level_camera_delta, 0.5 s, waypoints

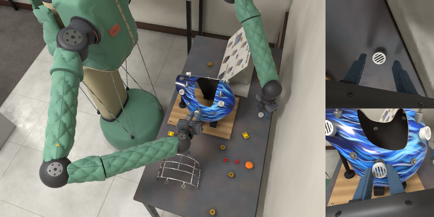R 51 1141 664, 38 35 86, 92 -23 -31, 26. L 406 1286 746, 0 100 0, 49 0 -87, 50. Base. Camera 2044, -8 85 53, 100 10 0

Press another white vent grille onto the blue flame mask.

R512511524500500500474 L500501500 B500500499
